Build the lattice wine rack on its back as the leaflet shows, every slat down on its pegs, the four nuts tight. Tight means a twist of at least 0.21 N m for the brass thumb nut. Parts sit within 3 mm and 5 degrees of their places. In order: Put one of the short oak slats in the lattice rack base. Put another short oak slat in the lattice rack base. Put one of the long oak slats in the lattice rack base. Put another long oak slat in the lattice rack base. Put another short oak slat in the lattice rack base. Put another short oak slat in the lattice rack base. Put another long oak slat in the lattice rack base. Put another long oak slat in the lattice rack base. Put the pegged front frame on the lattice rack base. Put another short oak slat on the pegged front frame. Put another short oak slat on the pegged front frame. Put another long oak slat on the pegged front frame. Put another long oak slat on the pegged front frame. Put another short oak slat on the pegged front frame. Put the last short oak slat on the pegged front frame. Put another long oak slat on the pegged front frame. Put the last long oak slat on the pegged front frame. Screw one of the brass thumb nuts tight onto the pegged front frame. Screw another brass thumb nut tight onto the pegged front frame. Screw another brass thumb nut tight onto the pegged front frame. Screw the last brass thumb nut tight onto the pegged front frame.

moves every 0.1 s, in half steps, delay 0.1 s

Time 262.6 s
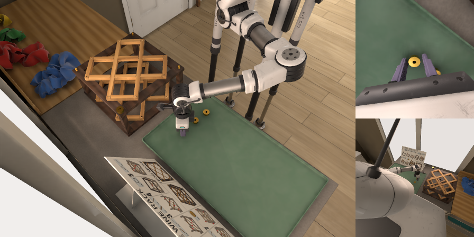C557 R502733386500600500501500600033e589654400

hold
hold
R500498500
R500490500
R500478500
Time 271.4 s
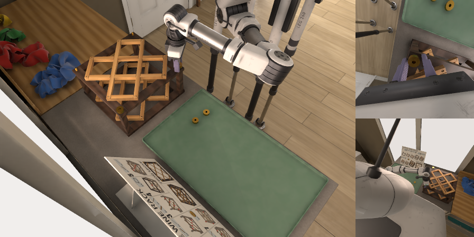C557 R497694438500600500483500401035e575653396

R500500500500384500500
R500500500500382500500e517442517
R500500500500382500500
R500500500500380500500
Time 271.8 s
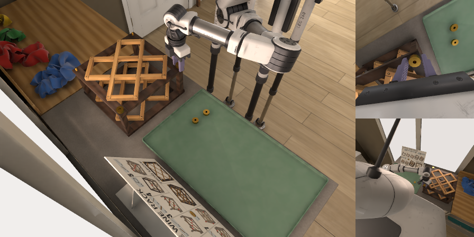C557 R498694438500600499563499422035e578642398

R500500500501380501500
R501500499501382501500e507478513
R500498500500382500500e501496501
R500498500500382500500e501498501
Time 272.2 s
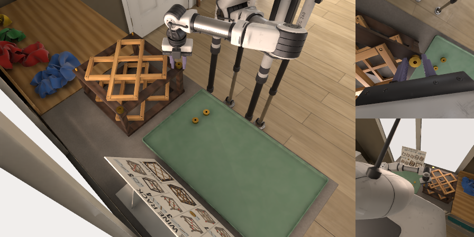C557 R498694438500600500600500501035e581632402

R500500500500380500500e503506497
R500502500500380500500e501502499
R500502500500382500500e501498501
R500500500500382500500e500502500
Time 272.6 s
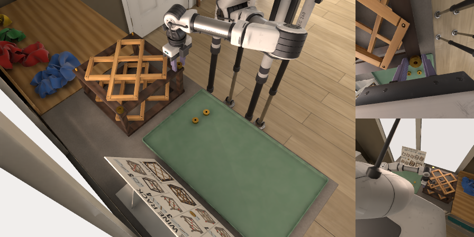C557 R498694438500600500561500579035e580633402

R500498500500382500500e503500500
R500500500500380500500e500504497
R500502500500380500500e500502500
R500500500500382500500e501496501
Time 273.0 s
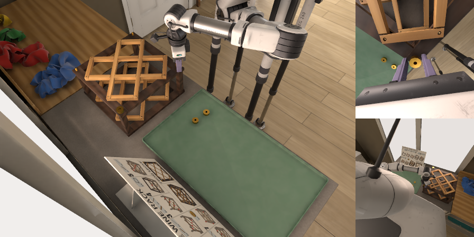C557 R498694438500600501476499597035e581633402

R500500500500382500500e500500500
R500500500500380500500e500500500
R500500500500380500500e500502500
R500498500500382500500e500502500
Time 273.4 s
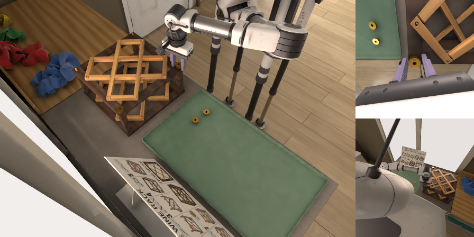C557 R498694438500600500409499542035e581633402

R500500500500382500500e499492504
R500500500500390500465e500486506
R500500500500430500500
Re500500500
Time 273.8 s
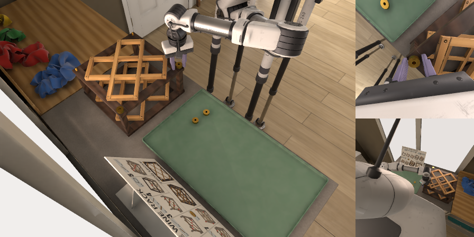C557 R498694438499600500407499462035e581631403

R499500499500496500500
R497500497500508500500
R499502499500550500500
R499502499500596500500
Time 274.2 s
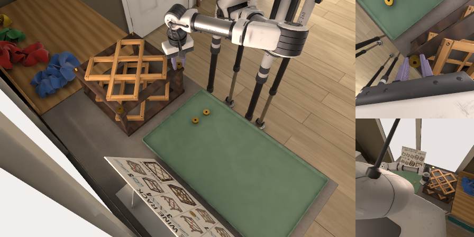C557 R498694439500600500407500464026e581631403

R499502499500618500500e487562476
R497502500500622500500
R497502500500620500500
R497502500501620501500
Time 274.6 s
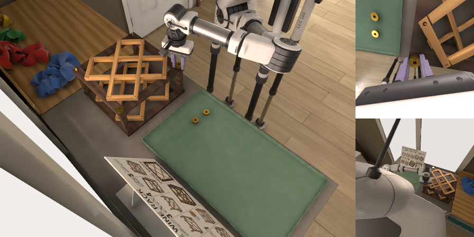C557 R498694439500600500411500546026e578642398

R497502500501622501500e494532491
R497502500500622500500e494516494
R497502500499620501500e500500500
R499502499501620501500e500508500
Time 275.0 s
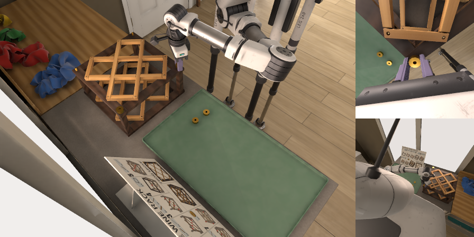C557 R498694439500600500481500598026e576649396

R500502500500622500500e503500500
R500502500500622500500e497510497
R499502499500620500500e500498500
R500502497500620500500e501496501
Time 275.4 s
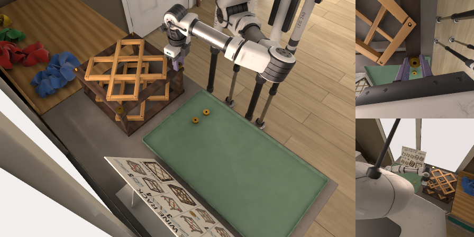C557 R498694439500600500566500575025e576650396

R500502497500618500500e504496501
R500502497500618500500e500504500
R500502497500620500500e500502500
R499500496500620500500e501494501
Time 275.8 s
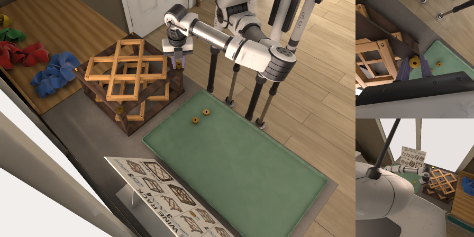C557 R498694439500600500600500496025e577650396

R499502496500618500500e500500500
R497502497500618500500e501500499
R497502497500620500500e499504499
R497502497500620500500e500500500
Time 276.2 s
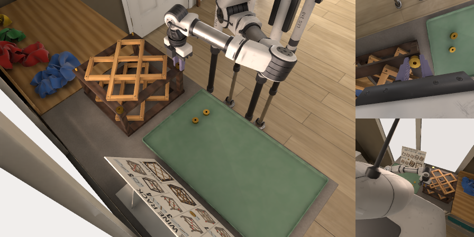C557 R498694438500600500559500419025e577649396

R496502499500618500500e497506497
R496502499500610500514
R496500499500570500510
hold
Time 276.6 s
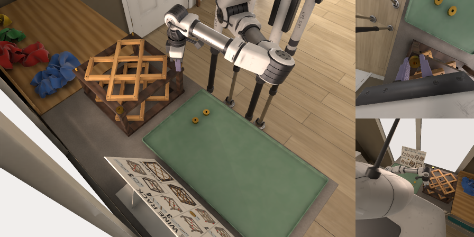C557 R498695438500600500481500402025e576652396

hold
hold
R497502500500500500500
hold
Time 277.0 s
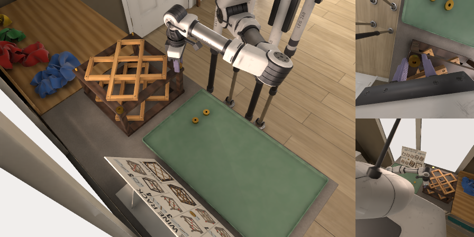C557 R498695438500600500476500403035e575654396

hold
hold
R501500501500450500500
R501500501500400500500e517452511
R500498500500382500500
